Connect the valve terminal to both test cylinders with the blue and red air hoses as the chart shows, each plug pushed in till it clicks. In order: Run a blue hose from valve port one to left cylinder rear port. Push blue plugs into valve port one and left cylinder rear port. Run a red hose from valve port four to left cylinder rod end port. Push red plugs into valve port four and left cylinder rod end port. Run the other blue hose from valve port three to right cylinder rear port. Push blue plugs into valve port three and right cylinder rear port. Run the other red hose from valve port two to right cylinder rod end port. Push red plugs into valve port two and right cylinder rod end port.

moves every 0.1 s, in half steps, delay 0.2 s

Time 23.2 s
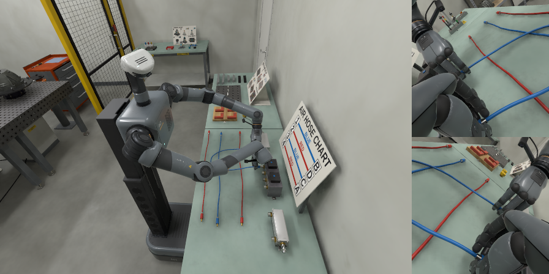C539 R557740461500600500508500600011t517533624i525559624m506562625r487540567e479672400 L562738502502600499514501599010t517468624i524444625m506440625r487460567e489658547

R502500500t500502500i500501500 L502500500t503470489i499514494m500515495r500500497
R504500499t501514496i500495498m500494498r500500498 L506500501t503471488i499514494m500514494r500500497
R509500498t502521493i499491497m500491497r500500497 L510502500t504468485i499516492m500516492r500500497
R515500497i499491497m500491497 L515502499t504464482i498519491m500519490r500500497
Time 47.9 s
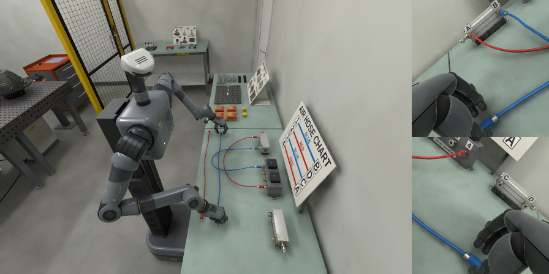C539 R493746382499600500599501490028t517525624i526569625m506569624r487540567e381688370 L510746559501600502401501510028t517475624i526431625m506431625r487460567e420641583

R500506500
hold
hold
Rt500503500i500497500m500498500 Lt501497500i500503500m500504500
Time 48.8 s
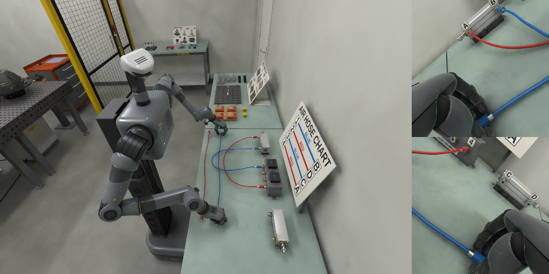C539 R493749382499600500599500490019t517529624i525564625m506564624r487540567e381689371 L509748559501600502401501510020t517472624i525435625m506437625r487460567e420644582

Rt500504500i499494500m500495500 Lt500493500i499505500m500506500
Rt501500500i499494500m500495500 Lt500498499i499505500m500501499
Rt502515495i499493497m500494497r500500499
Rt504530487i499486493m500488493r500500497 Lt502481494i499507497m500509496r500500499
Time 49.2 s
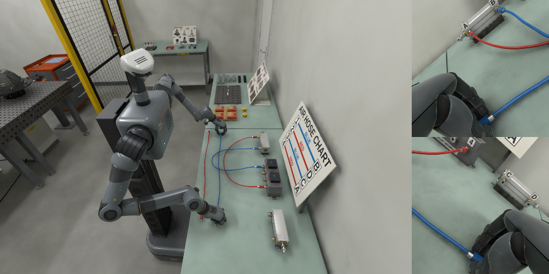C539 R493749382500600500599500490012t517531624i525560625m506559625r487540567e381689371 L509748559501600502401501510012t516470625i525441625m506442626r487460567e420644582

R500502500t506542478i499481490m500484489 L500504502t504465486i499514493m500516492r500500497
Rt505539480m500484491r500500497 Lt507455477i498519490m500521489
Ri498480491m500483491r500500497 Lt506457478r500500497
Rr500500497 Li498520491r500500497
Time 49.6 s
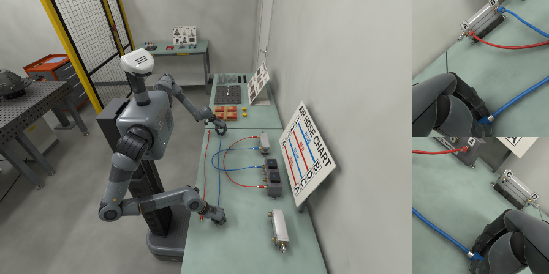C539 R493749382499600500599501490008t517534623i525558624m506558623r487540564e381689371 L509748559501600502401501510008t516468624i524442624m506443625r487460565e420644582

Rr500500497 Lr500500497
Lr500500497
Rr500500497
Lm500521488r500499497
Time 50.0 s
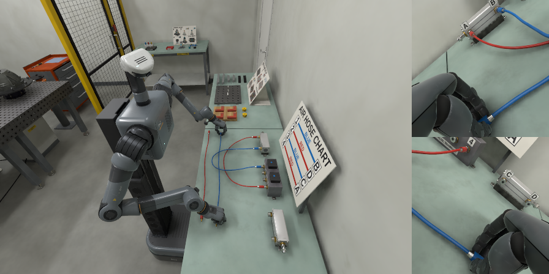C539 R493749382499600500599501490008t516534623i525558624m506558624r487540561e381689371 L509748559502600502401501510008t516467624i524442624m506443625r487460561e420644582

hold
Rr500501499
R502502499 Lt507459478r500499498
hold
Rt506538480r500501499
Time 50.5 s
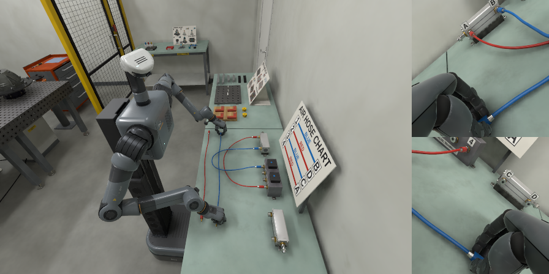C539 R493749382500600500599500490008t516534623i525558624m506558624r487541558e381689371 L509748559502600502401501510008t516467624i524442624m506443625r487458558e420644582

R502502500
hold
R502494500r500501499 L502496500
R501480502 L500482498
R499462504 L499462496
R495444503500498500500 L496446493500502500500
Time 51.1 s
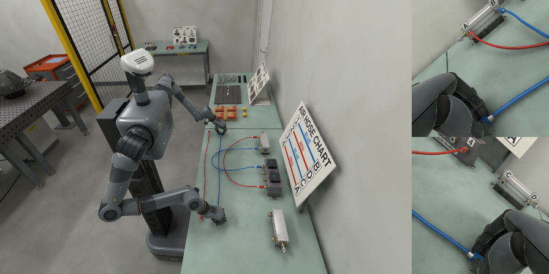C539 R493748382499600500599501490008t516534623i525558624m506558624r487542556e381689370 L510747559501600502401501510007t516466623i524442624m506443625r486458556e420643582

R488434499500494500500 L487434487500506500500
R475430492500490500500 L476428480500510500500
R461442482500488500500 L463440473500514500500
R449466473500488500500 L455468467500516500500e461474493
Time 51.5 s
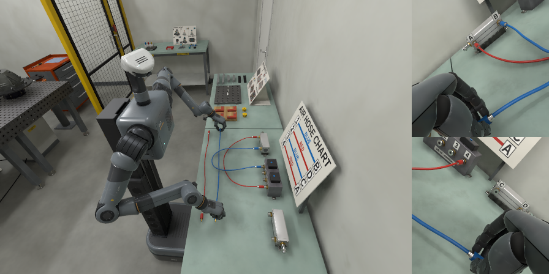C539 R491736382500600500600500493008t516534623i525558624m506558624r486542556e380686367 L508735557502600502401502513007t516466623i524442624m506443625r486458556e419633583

R442482468500488500500 L450484468500516500500e429518487
R438490467500488500500e442418476 L444494466500514502500e406544480
R433498461500490500500e455378446 L437502464500512502500e403556469
R436500460500492500500e475356432 L443502464502510500500e407556459
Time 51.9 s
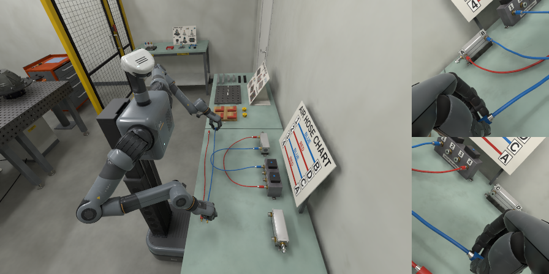C539 R480729376500600499600500502008t516534623i525558624m506558624r486542556e369674362 L498728550502600501403502524007t516466623i524442624m506443625r486458556e409627582

R455490467500492500500e504360433 L461488464502510500500e424550457
R486484474502488500500e529386437 L488480464500514500500e459534474
R527488482502482500500e560430436 L525486465500518500500e519520507
R561496484500478502500 L556498462500522502500e574510536
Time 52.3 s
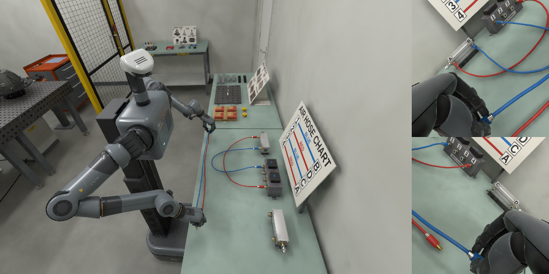C539 R468727368500600499600500509007t516534623i525558624m506558624r486542556e364646350 L488726542502600502405501531007t516466623i524442624m506443625r486458556e390638574

R582504485500474502500 L578504457500528502500e613508545
R586508484500470500500 L583508454500530500500t508460479i498521490r500499500e622504539
R576508485500472498500 L571506451500528500500e615502527
R562508488500476498500 L556506456500524500500
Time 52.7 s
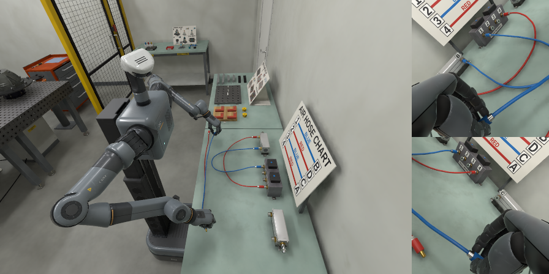C539 R482727365499600500596501527007t516534623i525558624m506558624r486542556e382634335 L500726533502600501412501548007t516466623i524442624m506443625r486458556e402642578

R555508493498478500500e580490484 L551506459500522498500e579516506
R555508493498478500500e562510490 L554506455500524498500e565546495
R559508495500476500500e551528494 L556506446498526500500e557570485
R563506496500474500500e544542496 L556506437498526500500e564564480
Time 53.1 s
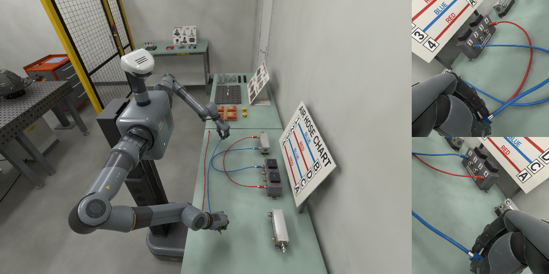C539 R496729363500600499590501544007t516534623i525558624m506558624r486542556e404628329 L513728524502600502423500563007t517466623i524442624m506443625r486457556e423644582

R569506504500468498500 L560504422500530500500e585558473
R573504511500464498500 L564500406500534500500e595558463
R573502520500462500500 L562498394498538500500
R568500524500462500500 L555496390499536498500
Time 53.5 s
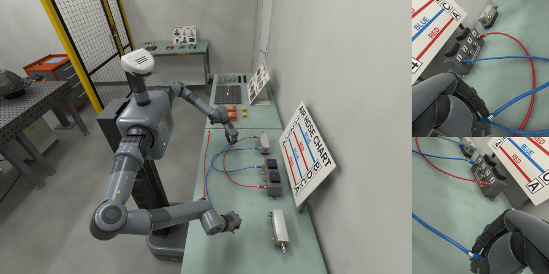C539 R510731363501600499578500562007t516534623i525558624m506558624r486542556e414637328 L526729508502600501438500579007t517466623i524442624m506443625r486457556e438658578

R563500529500464500500 L546496386499534498500
R558498532500466500500 L538496384500534498500
R553496535500466500500 L534496383500534500500
R549498536500466500500 L533498380498534500500
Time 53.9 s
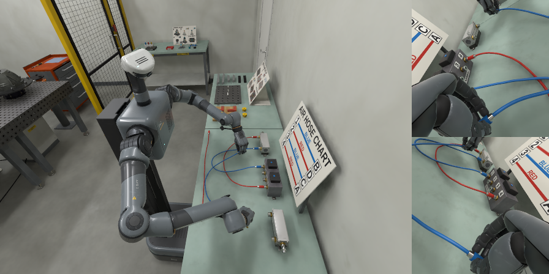C539 R525731369501600499558500581007t516535623i525558624m506558624r486542556e428651331 L537729484503600500462501592007t517466623i524442624m506443625r486457556e460669566

R549498536499468498500 L531500380498532500500
R546496538499470498500 L530502384499530498500
R543498537500470500500 L526502393499530498500
R539504534500472500500 L521502402500528498500
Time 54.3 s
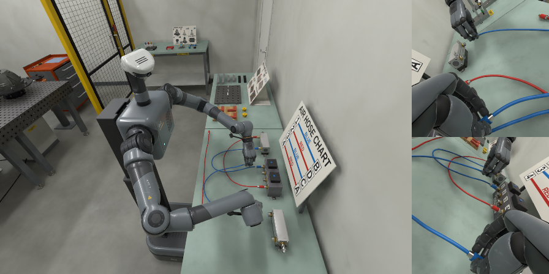C539 R536731377501600499536500593007t516535623i525558624m506558624r486542556e443659337 L545729458502600500486501599007t517466623i524442624m506444625r486457556e478674547

R529520525500474500500 L518516426500526498500t506461480m500520489
R518536519500474500500 L514534450500526500500
R512536509498480500500 L512536476498520500500
R512526503499488498500 L511526490498512500500
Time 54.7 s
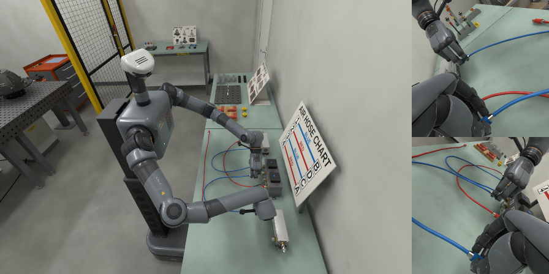C539 R543733383501600500516500599007t516535623i525558624m506558624r486542556e456663346 L549732439503600499508500600006t517466623i524442624m506444625r486457556e490673526

R506512499t508537481i498479491 L506514499
R500504498500498500500
L500500502500500498500
L500500502
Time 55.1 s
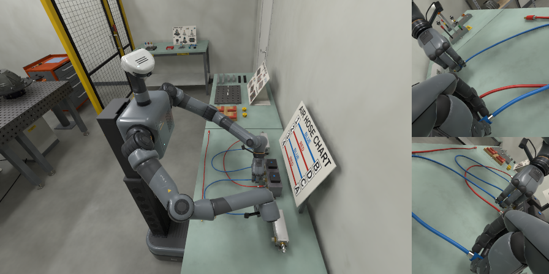C539 R545738384502600500507500600007t517535623i525558624m506558624r486542556e461665352 L551737436503600498516501599006t517466623i524443624m506444625r486457556e492672517

hold
hold
hold
R498498501
hold
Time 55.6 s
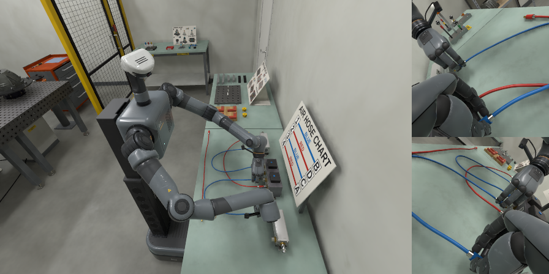C539 R545739384502600500507500600007t517535623i525559625m506558624r486542556e462665352 L551737436503600499516501599006t517466623i524443624m506444625r486457556e492672518

hold
hold
R505498497500500502500 L504498499
R512498495501500506500 L509498498500502502500
R515498495 L513498497
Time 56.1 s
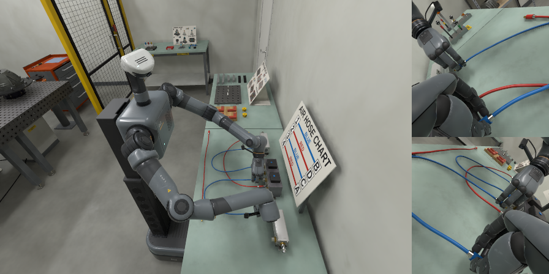C539 R545738384502600500507500600007t517535623i525559625m506558624r486542556e461665352 L551737436503600499516501599006t517466623i524443624m506444625r486457556e492672518

R517498498 L517498498
R515498499 L515498497
R513498499 L511498498
R511500498 L508500500
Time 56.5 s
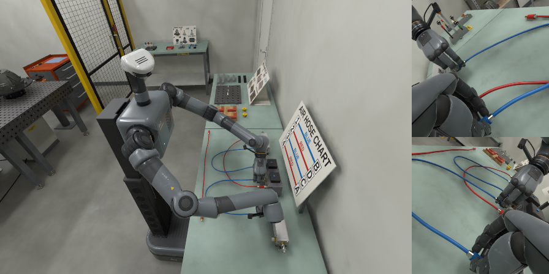C539 R548738383499600500507500600007t517535623i525559625m506558624r486542556e465664355 L554737436502600498517501599006t517466623i524443624m506444625r486457556e493671514

R509500498t505536481i498478490 L507500498
L504500499
hold
hold
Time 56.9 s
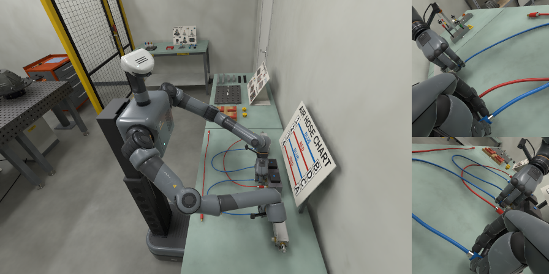C539 R550738383499600500507500600007t517535623i525559625m506558624r486542556e468664358 L556737436502600498517501599006t517466623i524442624m506444625r486457556e494670512

hold
R502500500
L502500500
R508500500 L506500499
R513500499 L513500499
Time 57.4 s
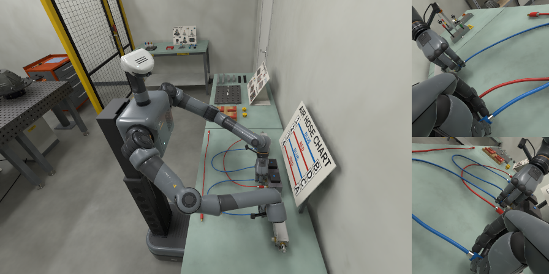C539 R550738383499600500507500600007t517535623i525559625m506558624r486542556e468664358 L556737436503600498517501599006t517466623i524443624m506444625r486457556e494670512

R515500497 L515502499t505461480i498522490
R517500498 L516502500
R517500498 L515502499
R517500496 L515502499
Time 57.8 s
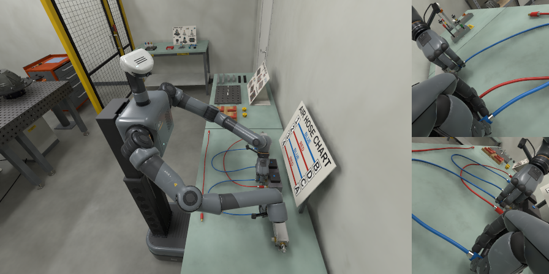C539 R551738383499600500507500600007t517535623i525559625m506558624r486542556e470663359 L557737436502600498517501599006t517466623i524443624m506444625r486457556e495669510

R517500496
hold
hold
R506504499500500500500 L506504499500500500500
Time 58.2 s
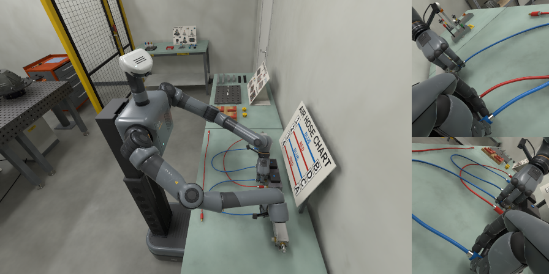C539 R552738382498600500507500600007t517535623i525559625m506558624r486542556e472663361 L558737435502600498517501599006t517466623i524443625m506444625r486457556e495668508

hold
hold
hold
hold
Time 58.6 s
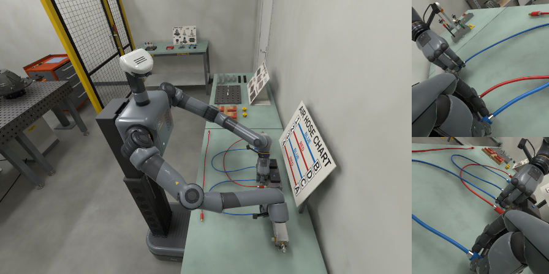C539 R552738383498600500506500600007t517535623i525559625m506558624r486542556e471663361 L558737435502600498517501599006t517466623i524443625m506444625r486457556e495668509

R504502499 L504502499
hold
hold
hold
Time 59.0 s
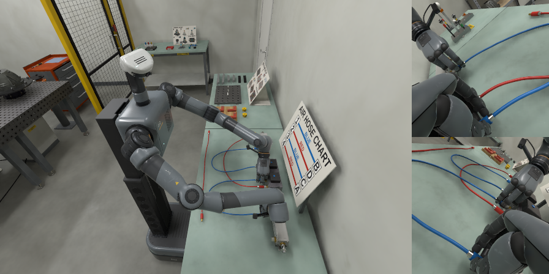C539 R552738383498600500507500600006t517535623i525559625m506558624r486542556e471663361 L558737435502600498517501599006t517466623i524443625m506444625r486457556e495669509

Rt503527488i499483492m500487493 Lt502469487i499517492m500515492
Rt501510497i500494498m500495498 Lt500489497i500506498m500505498
Rt500499500i500501500m500501500 Lt500501500i500499500m500499500
Rt500499500i500501500m500501500 Lt500501500i500498500
Rt500499500i500502500m500502500 Lt500501500i500498500m500498500
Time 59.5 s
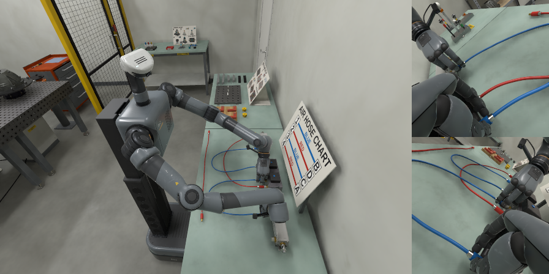C539 R552738383498600500507500600007t517535623i525559625m506558624r486542556e471663360 L558737435502600498517501599007t517467624i524443624m506444625r486457556e495669509

Rt500498500i500502500m500502500 Lt500501500i500498500m500498500
Rt500496500i500505500m500505500r500499502 Lt500504499i500495500m500493500r500501502
Rt499495500m500505500r500499505 L500502500t500504499i501494500m500492499r500501505
Rt499497500i500502500m500503500r500498508 Lt499503499i500496500m500495499r500501505
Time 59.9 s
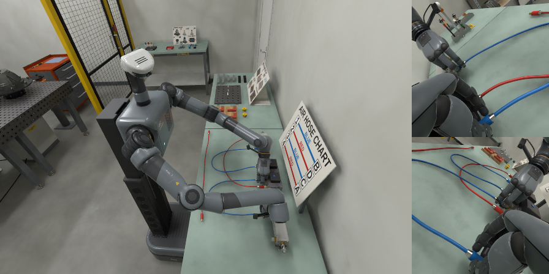C539 R552738382498600500507500600013t518532623i525562625m506561624r486542556e471663361 L558737435502600498517501599012t517470624i525440625m506441625r486457556e495668509

Rr500499507 Lt499500500m500498500r500501505
R498500500r500499506 L498500501r500501505
R492502500499502498500 L491502502500498500500r500501504
R484504498499504496500 L485506505t500499500r500501503
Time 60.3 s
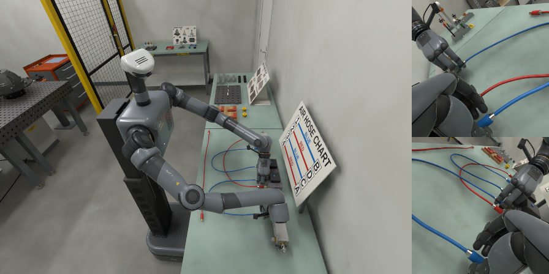C539 R553738383498600500507500600020t517528623i525565625m506565624r487540563e471663361 L558737435502600498517501599022t517473623i525435625m506435624r487458562e495668509

R480504499 L481506504500498500500
R482502500 L481504504500496500500
R489502502 L489500502500498500500r500500501
hold
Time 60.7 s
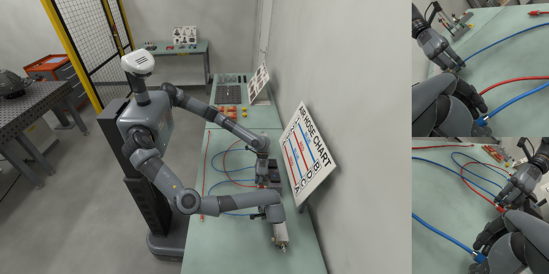C539 R550739382500600500508500600020t517528623i525565625m506565624r487540566e467665357 L556738436502600498515501599021t516472623i525435625m506434625r487460566e493671512

R500500500
Rt500502500i500496499m500498500 Lt500498500i500503500m500503500
Rt500504500i499494499m500496500 Lt500496500i500505500m500505500
Rm500496500 Lt500496500m500505500
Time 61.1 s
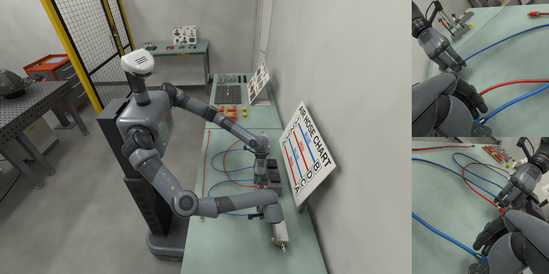C539 R549739382500600500508500600020t517528623i525565625m506565624r487540567e465665355 L554738436502600498514501599021t516472623i525435625m506434625r487460567e493671514

Rt500503500i500496500m500500501 Lt500496500i500505500m500505500
Rt500503501i500497501m500501500 Lt500496500i500505500m500505500
Rt500503501i500496501 Lt500501500i500505500m500501500
Rt500504500i500500499 Li499506500
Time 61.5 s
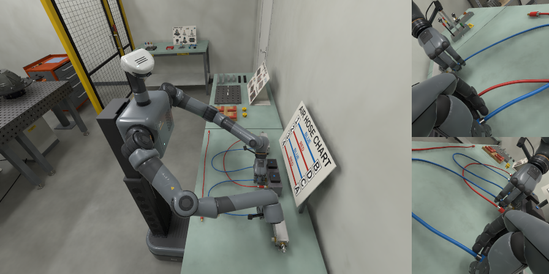C539 R548739382500600500508500600013t517532623i525559624m506563625r487540567e465665355 L554738436502600498514501599012t517468623i525440625m506440625r487460567e493671514

Rt500506500i500501500 Li499506500
Rt501513496i499491497m500494498r500500499 Lt500498500i500504500m500502500
Rt502520492i499486496m500490496r500500497 Lt502486496i499506497m500507497r500500498
Rt503521491i499484495m500488496 Lt503477493i499510495m500511495r500500497
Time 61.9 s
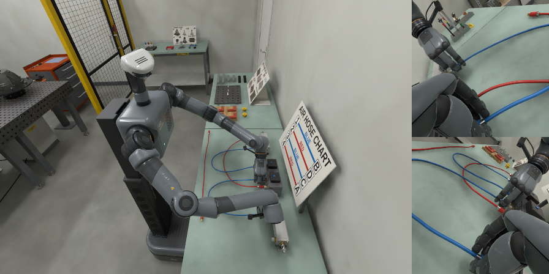C539 R548739382500600500508500600010t517535624i525559625m506564625r487540567e465665355 L554738436502600498514501599011t516470624i524445626m506440625r487460567e493671514

Rt503525489i499484494m500488495r500500497 Lt503475492i499512495m500511495
Rt504529487i499483493m500487494r500500497 Lt503473490i499513494m500512494r500500497
Rt504533484i498481492m500485493r500500497 L502500500t503470487i499515493m500514493r500500497
R502500499t505535482i498480491m500484492r500500497 Li499516493m500515493
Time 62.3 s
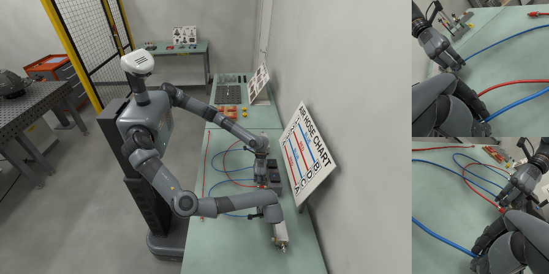C539 R548739382500600500509500600005t517536623i524556625m506560624r487540564e465665355 L554738436502600498514501599005t517466623i524446625m506443624r487460564e493671514

R504500499t505537480i498479490m500483491r500500497 L504500499t504469486i499517492m500516492r500500497
R506500499t506539478i498477489m500481490 L506500499t504466483i498519491m500518491
R511500498r500501498 L512500501t505462480i498521489m500520489r500500497
R515500497t506539478 L516502500t505461479i498522489m500521489r500499497
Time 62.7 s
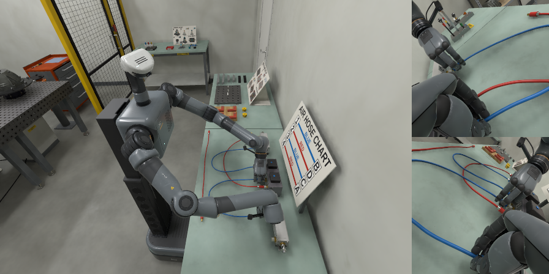C539 R548739382500600500509500600004t517537623i524555625m506560624r487540560e465665356 L554738436502600498514501599004t517465623i524446625m506443625r487460561e493671514

R521500497r500501499 L521502499
R526500496 L527502498t505461479i498523489
R530500495t506540478i498476489r500501499 L529502499t505460479m500521488r500499499
R532500493 L532502497
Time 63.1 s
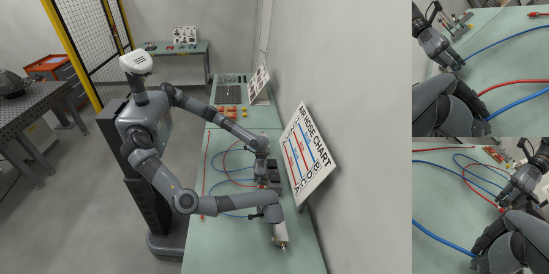C539 R548739382499600500508500600004t517537623i524556625m506560624r487541558e467665357 L554738436502600499515501599004t517465623i524446625m506443625r487459558e493671512

R534500494 L531506499
R532502495 L531504501
L531504501
R530502495
